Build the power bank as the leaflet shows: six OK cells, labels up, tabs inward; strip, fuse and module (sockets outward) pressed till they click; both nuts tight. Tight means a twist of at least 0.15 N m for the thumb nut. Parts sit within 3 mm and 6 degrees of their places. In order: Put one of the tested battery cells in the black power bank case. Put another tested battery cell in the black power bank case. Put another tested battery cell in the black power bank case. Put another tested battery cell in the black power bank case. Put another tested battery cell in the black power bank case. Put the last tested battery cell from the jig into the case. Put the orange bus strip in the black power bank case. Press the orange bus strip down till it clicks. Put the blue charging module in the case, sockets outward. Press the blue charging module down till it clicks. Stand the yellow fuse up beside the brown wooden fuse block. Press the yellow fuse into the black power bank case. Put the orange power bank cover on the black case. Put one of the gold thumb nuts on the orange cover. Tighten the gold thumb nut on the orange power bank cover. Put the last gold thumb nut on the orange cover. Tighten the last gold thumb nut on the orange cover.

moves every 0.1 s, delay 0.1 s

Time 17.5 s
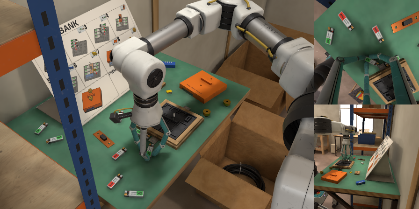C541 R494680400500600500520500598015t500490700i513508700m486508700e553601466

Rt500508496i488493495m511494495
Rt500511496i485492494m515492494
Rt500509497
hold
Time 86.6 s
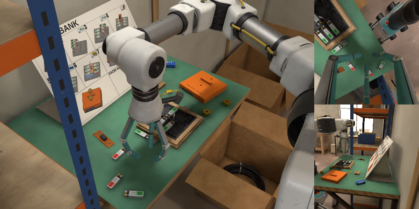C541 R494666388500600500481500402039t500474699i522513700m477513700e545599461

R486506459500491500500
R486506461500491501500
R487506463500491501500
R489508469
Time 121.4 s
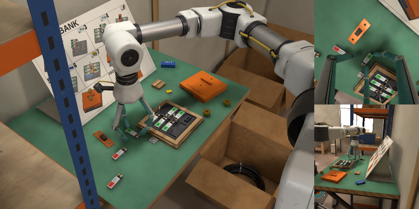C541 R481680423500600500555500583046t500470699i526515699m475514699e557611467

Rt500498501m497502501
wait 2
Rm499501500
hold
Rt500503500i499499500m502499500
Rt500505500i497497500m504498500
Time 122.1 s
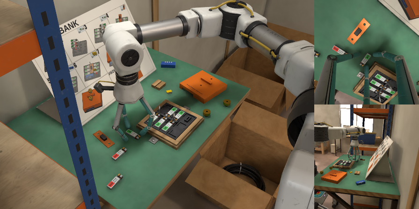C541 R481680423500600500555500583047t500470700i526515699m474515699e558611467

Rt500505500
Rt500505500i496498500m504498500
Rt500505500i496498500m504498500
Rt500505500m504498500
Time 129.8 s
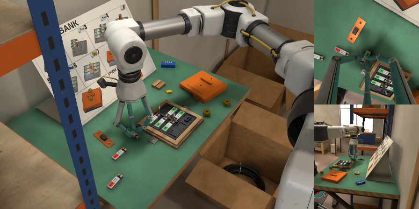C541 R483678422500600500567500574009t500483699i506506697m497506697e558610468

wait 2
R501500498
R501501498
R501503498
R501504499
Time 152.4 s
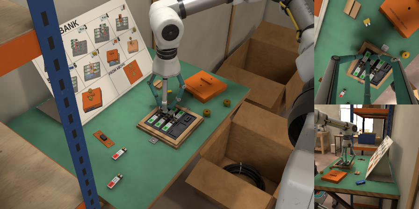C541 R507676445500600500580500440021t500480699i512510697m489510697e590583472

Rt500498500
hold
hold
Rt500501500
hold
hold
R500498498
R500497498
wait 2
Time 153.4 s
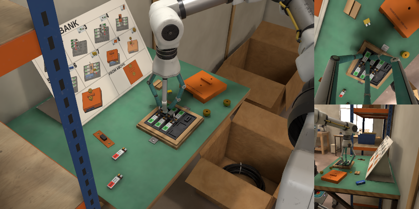C541 R507676445500600500580500440021t500479699i511510697m489510697e590583472

Ri501500500m499500500
Rt500499500i505501501m495501501
Ri506501502m493501502
Ri506501502
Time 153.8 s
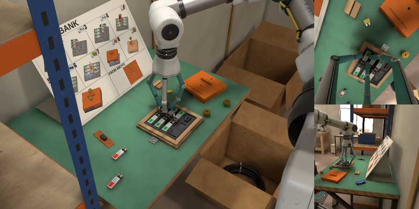C541 R507675445500600500580500440023t500479699i513510697m488510698e590583472

Rm496501501
hold
hold
R500497499i501500500
R500495499
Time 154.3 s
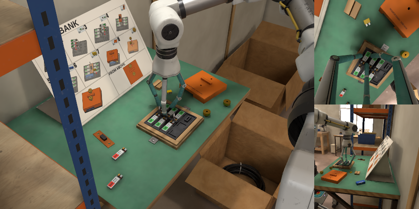C541 R507675445500600500580500440030t500478699i518511699m482511699e590583472

R501490499
R501486499
R501482499
R500480499
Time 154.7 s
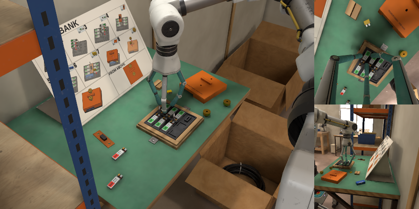C541 R507672445500600500580500440031t500478699i519511699m481511699e590582472

R499480498
R497480497500499500500e500493498
R493483494500494500500e494491497
R488487493500488500500
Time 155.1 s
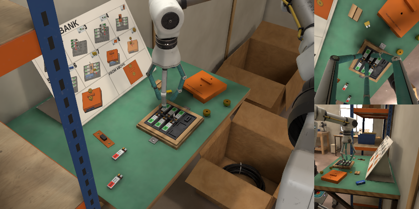C541 R507667445500600500580500440031t500478699i519511699m481511699e591581471

R483491490500482500500
R479493487500478500500
R476495485500476500500
R474496485500475500500
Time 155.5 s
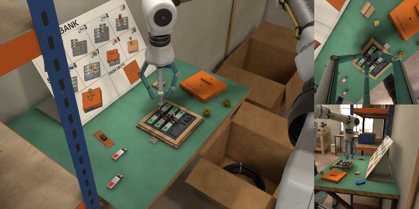C541 R501664442500600500590500456031t500478699i519511699m481511699e586578470

R473497484500475500500
R473497485500475500500
R473497484500475500500
R473497485500475501500
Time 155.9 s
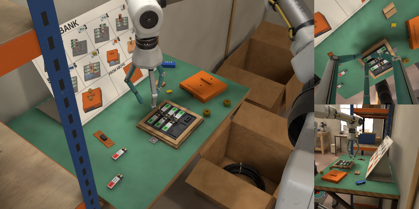C541 R493663438501600500598499482031t500478699i519511699m481511699e576577469

R474498485500475501500e475499493
R474499485500475501500
R473500485500475501500
R471502483500475500500
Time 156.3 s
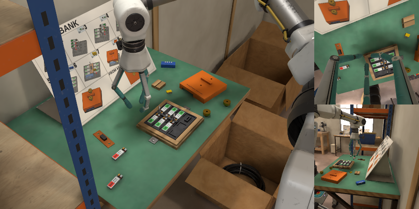C541 R486663434500600500600500506031t500478699i519511699m481511699e567577466

R469505482500476500500
R468508479500476500500
R467509478500475501500
R468510476500475501500
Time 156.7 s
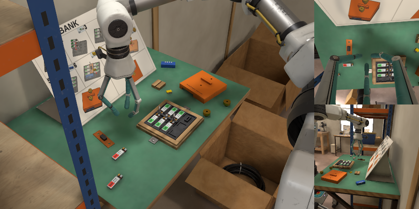C541 R475665428501600500593499536032t500478699i519511699m481511699e557578463

R469510476500475501500
R470511477500476501500
R474511480500479501500
R479513484501483501500
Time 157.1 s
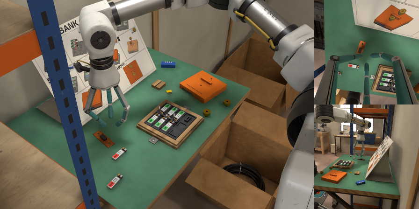C541 R465668421501600500580500559032t500478699i519511699m481511699e546581458

R486514489501489501500
R492515493e489508495
R497515496e496507499
R499514497500499500500e497505499
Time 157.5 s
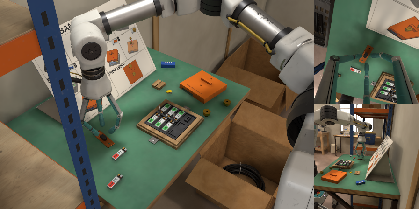C541 R460673418500600500573500569032t500478699i519511699m481511699e540584455

R500511498e498506500
R500507498
hold
hold
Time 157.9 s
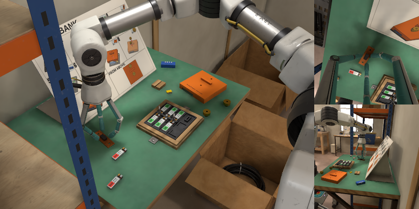C541 R460677418500600500572500569032t500478699i519511699m481511699e539585454

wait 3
R500500499
R500501499
R500502499
R500504499
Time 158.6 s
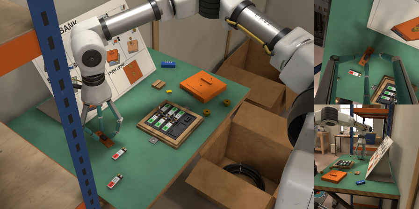C541 R460677418500600500572500569032t500478699i519511699m481511699e539586454

R500504499
R500504499
R500504499
hold
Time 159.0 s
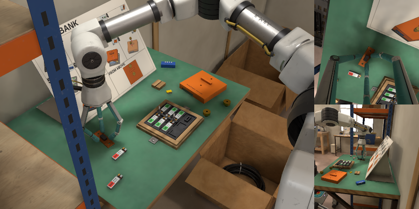C541 R460679418500600500572500569032t500478699i519511699m481511699e539586455

hold
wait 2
Rt500504500i496498500m504497500
hold
R500500499i496498500m504497500
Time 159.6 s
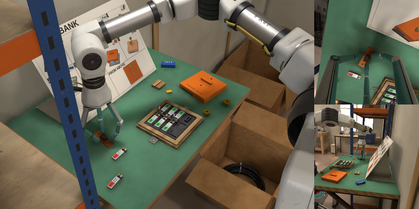C541 R460680418500600500572500569030t500479699i518511699m481511699e538587455

Rt500503500i496498500m504498500
Rt500503500i496498500m504498500
Rt500504501i501500500m505498500
Rt500503501i501500500m501500500
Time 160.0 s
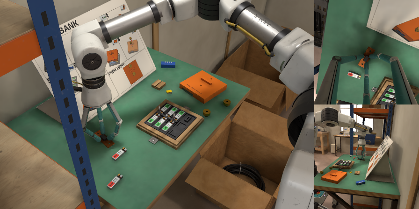C541 R460680418500600500572500569021t500484699i514508700m485509700e538587455

Rt500504500
Rt500506500
Rt500502499i498498499m503498499
R501500499t500506497i492495497m508495497
Rt500507497i491494497m510494497
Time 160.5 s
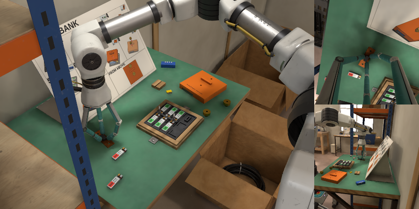C541 R459680418500600500572500569019t500488700i515509700m485509700e538587454

Rt500508498i490494497m510494497
Rt500509497i490494496m511494496
Rt500510497i489493496m512493496
Rt500511496i488492495m512492495
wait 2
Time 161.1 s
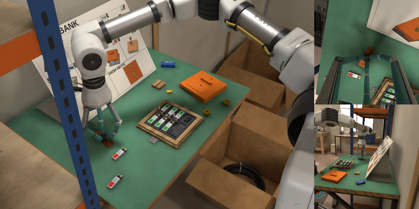C541 R460680418500600500572500569015t500489699i513508699m488508699e539587455

Rt500508497i491492496m504492498
R500497498t500507498i494493497m500493499
R500495499i494493498
R500492499
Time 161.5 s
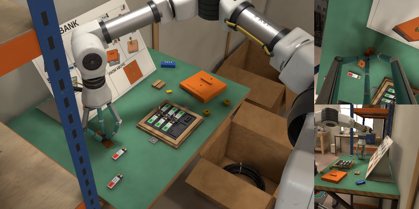C541 R460680418500600500572500569013t500488699i512508698m490507698e539587455

R501489499t500509497i496492498m503495499
R502487499
R505486500
R508484501500499500500i496496498m505494497
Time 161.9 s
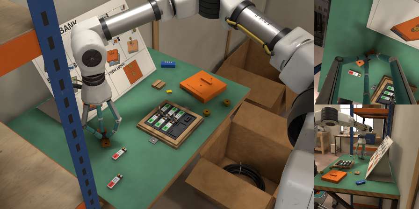C541 R460677418500600500572500569012t500489699i512505698m488507699e539586455

R513483504500497500500
R518482506500495500500
R522481508500493500500
R524481509500493500500
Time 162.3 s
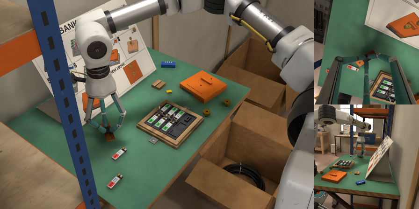C541 R463673420500600500571500571012t500489699i512505698m488506699e543583457

R525480509500493499500
R526481509500493499500
R526482509500493499500i496498499m506493498
R527485510500494500500
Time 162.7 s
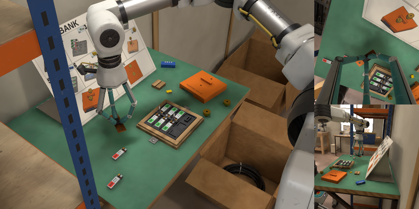C541 R472666423500600500564500577012t500489699i512505698m488506698e550581460

R529488510
R530491510500498500500e531497512
R531494509e529497510
R531496508500499499500
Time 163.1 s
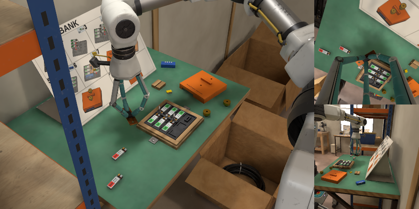C541 R481663427500600500561500579012t500489699i511505698m487506699e560580464

R531497508
R532498509
R532498510
R532498511
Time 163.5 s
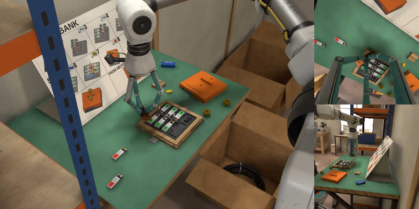C541 R490662430500600500560500580012t500489699i511506698m487506699e569579467

R532497510
R531498510
R529498509
R527498508
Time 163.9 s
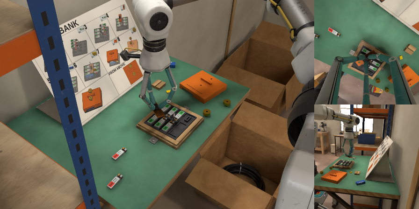C541 R500662434500600500560500580012t500489699i511506698m487506699e580581470

R522499506
R517501503t500506498i497496499m508494497
R511503501
R506505499
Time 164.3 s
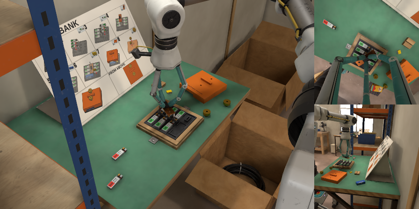C541 R507662436500600500560500580012t500489699i511505698m487506699e587583472

R503505499
R501504499
R500503499
R500502498
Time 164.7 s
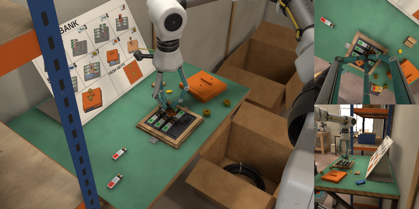C541 R508664436500600500560500580012t500489699i512505699m488506699e589584472

R500501498
hold
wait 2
R500499499500499500500
R500499499500497500500e503498500
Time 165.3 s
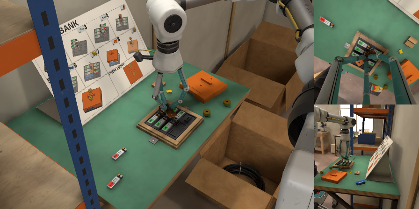C541 R508665436501600500560500580012t500489699i512505699m488506699e588584472

R500499499501494500500
R499498499501491500500
R499499499501488500500
R498499499501486499500
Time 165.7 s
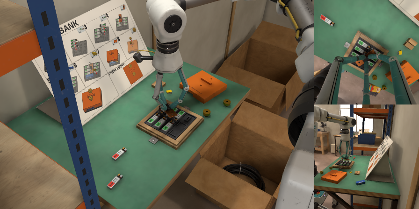C541 R508665436501600500556499583012t500489699i512505699m488506699e588583472

R498499499501484499500i496498498m507493496
R498499499501483499500
R499499499501482499500
R499499499501483499500
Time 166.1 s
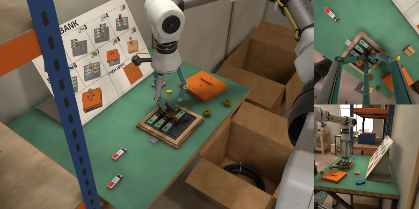C541 R507665436501600501542498591012t500489699i511505698m488506698e587583472

R499499499501484499500
R499499499500485499500
hold
R500500499500494500500
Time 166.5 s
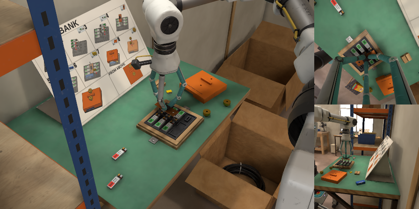C541 R507665437502600502525497597012t500489699i511506698m488506698e586584472

Ri498497499
hold
hold
R500499498
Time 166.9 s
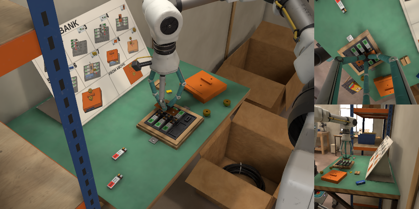C541 R507665437502600502519497598012t500489699i511505698m488506698e586584472

R500499497500499500500
R500499497500498500500
R501499497500497500500
R501499498500497500500
R501500498500497500500
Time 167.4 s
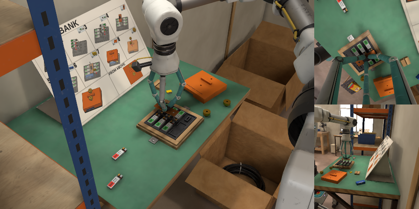C541 R507666436502600502517497598012t500489699i511505698m488506698e585584472

hold
hold
hold
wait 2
R500499499
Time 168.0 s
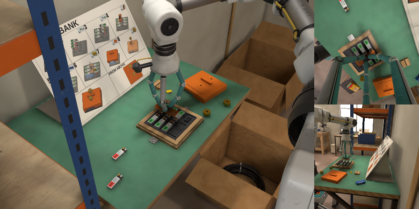C541 R507666436502600502515498599012t500489699i511505698m488506698e585584472

R500500499
R500500499500501500500
R500500499
R500500499
hold
R500501499
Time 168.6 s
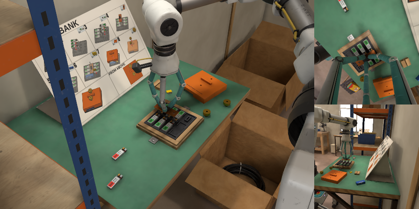C541 R507666436502600502516498599012t500489699i511505698m488506698e585585472

hold
R500502499
hold
R501501499
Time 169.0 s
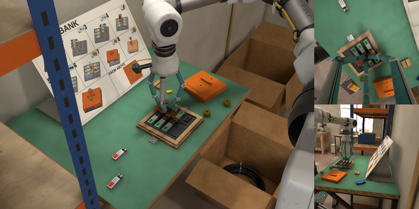C541 R507667436502600502516498599012t500489699i511505698m488506698e585585472

R501501499
hold
hold
hold
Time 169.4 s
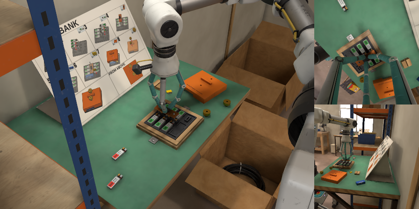C541 R507668437502600502516498599012t500489699i511505698m488506698e585585472

hold
R500499498t500504499i499498500m504497499
Rt500500499i500500501m500500501
Rt500499500i501500500m499500500
Rt500498500i501501499m499500499
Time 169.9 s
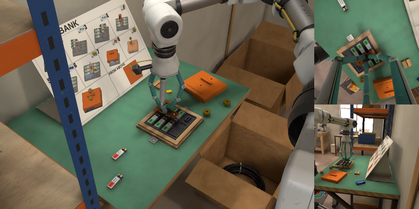C541 R507668436502600502516498599014t500489699i512505699m487507699e585585472

Rt500498500i502501499m498501499
Rt500497500i503502500m498501500
Rt500495501i503502501m497502501
Rt500495501i502502501
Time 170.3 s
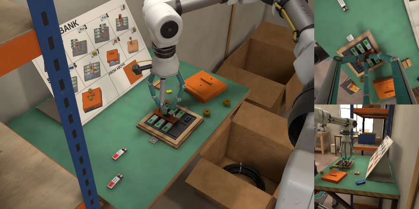C541 R507668436502600502516498599020t500485699i515507698m485508699e585585472

Ri502502501
Ri502503501m500501500
hold
Ri503503501
R501499498
R502499497e502497499
Ri504503501e502496499
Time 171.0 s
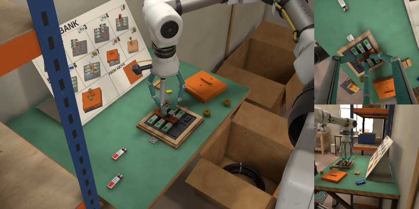C541 R507668436502600502516498599025t500481700i516509699m483509699e585585472

R502498498
R501498498i503502501
Ri502502501
hold
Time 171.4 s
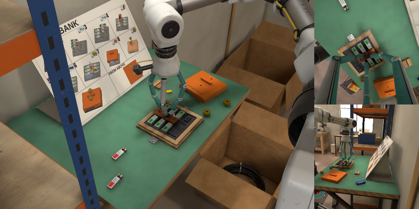C541 R508668436502600502516498599026t500481700i518510699m483509699e586584472

Ri501501501
hold
Ri501500501
hold
R500499499500501500500
R500499499500503500500i501500500
R501499499500507500500
R501499499500512500500
R502499499500517501500
